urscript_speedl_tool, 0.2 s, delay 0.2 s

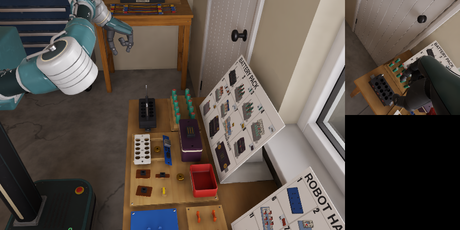R -174 454 883, 0 100 -1, 87 0 50, 19, tips 15 22 124, 15 69 125, 6 43 74, -10 40 66, -21 39 60. Camera 758, 2 65 76, 100 -2 0

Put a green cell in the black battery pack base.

speedl(in_tool([-0.063, 0.099, 0.078, 0.02, -0.01, -0.65]), a=5)
rq_move(227)
set_thumb([-0.004, -0.008, -0.001])
set_index([-0.008, 0.018, 0.003])
set_middle([0.000, 0.000, -0.001])
set_ring([0.000, 0.000, 0.000])
set_little([0.005, 0.000, 0.005])
